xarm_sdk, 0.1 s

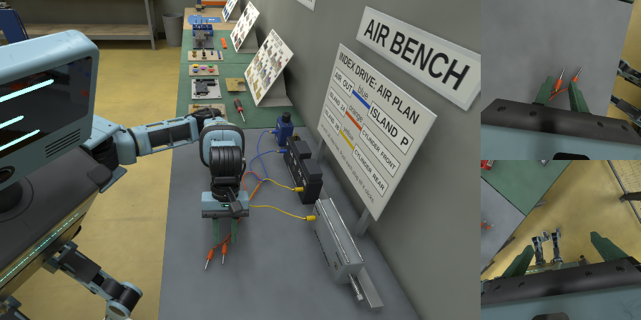R 426 -259 377, 0 0 -100, 0 -100 0, 110. L 481 230 78, 15 -30 -94, -89 -46 1, 31. Base. Camera 653 -138 672, -28 72 -64, 92 39 4
right.set_servo_cartesian([426.0, -258.9, 377.3, -180.0, 0.0, 0.0])
right.set_gripper_position(850)
left.set_servo_cartesian([480.7, 229.9, 78.0, 179.6, -19.4, -62.4])
left.set_gripper_position(242)
base.move(0.0, 0.0, 0.0)

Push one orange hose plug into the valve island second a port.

right.set_servo_cartesian([425.8, -258.9, 377.4, -180.0, 0.0, 0.0])
left.set_servo_cartesian([479.8, 230.3, 67.0, 179.7, -19.4, -62.4])
base.move(-0.1, 0.0, 0.0)
